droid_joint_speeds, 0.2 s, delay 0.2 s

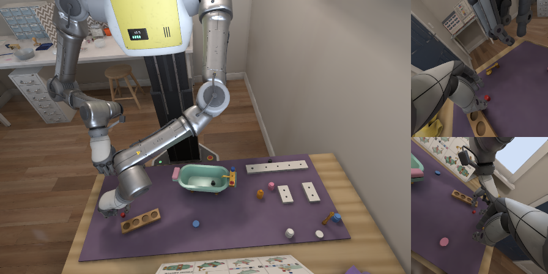R joints 1 36 -46 126 -4 -74 53, 448 -191 121, 0 0 -100, 100 9 0, 2, tips 16 37 134, 17 63 135, 7 47 80, -11 44 71. L joints 52 5 -70 61 76 -43 -38, 582 -168 55, -1 -6 -100, 0 100 -6, 32, tips 15 -27 134, 26 -74 136, 7 -75 136, -11 -43 71. Torso joints 895. Base. Camera 947 163 780, -69 1 -72, 6 100 -5

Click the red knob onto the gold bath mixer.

[0.00, 0.00, 0.00, 0.00, 0.00, 0.00, 0.00, 0.98, 0.000, 0.000, 0.000, 0.000, 0.000, 0.000, 0.000, 0.000, 0.000, 0.000, 0.000, 0.000, 0.00, 0.00, 0.00, 0.01, 0.00, 0.00, 0.00, 0.69, 0.000, 0.000, 0.000, 0.000, 0.000, 0.000, 0.000, 0.000, 0.000, 0.000, 0.000, 0.000, 0.000, 0.000, 0.000, 0.00]
